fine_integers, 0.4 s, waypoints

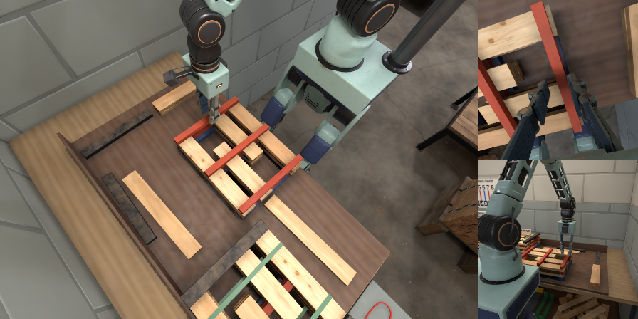R 434 -129 958, -1 0 -100, -4 -100 0, 32. Base. Camera 686 197 1535, -34 -25 -91, -73 68 8
43417,-12907,95816,-31363,699,139,3227,0,0,0

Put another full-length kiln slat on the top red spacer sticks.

43582,-5624,99471,-30967,5031,63,5927,-18,3,3
